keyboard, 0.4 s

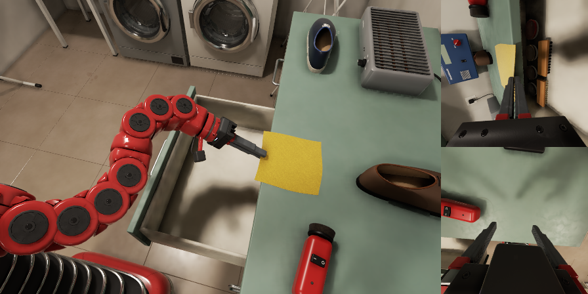R 123 478 -106, 0 100 0, -25 0 -97, 80. L 92 586 344, 86 47 -21, -45 88 11, 2. Camera 770, -2 85 53, 100 2 0

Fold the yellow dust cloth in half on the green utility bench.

L> d6 r10 s1 i3 j13 x2
